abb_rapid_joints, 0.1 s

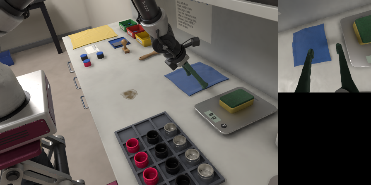R joints 18 56 18 104 11 -11 -23, 687 -12 63, 54 11 -84, 3 -99 -12, 82. Torso joints 330. Camera 264 -644 541, 23 79 -56, 91 -38 -16
MoveAbsJ [18.0,56.2,18.3,103.9,10.6,-11.0,-22.6], vmax, fine, tool0;
g_MoveTo 82.3;
Set_torso [330.1];

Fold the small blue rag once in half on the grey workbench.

MoveAbsJ [18.0,57.9,18.3,101.4,10.3,-10.4,-22.8], vmax, fine, tool0;
g_MoveTo 42.3;
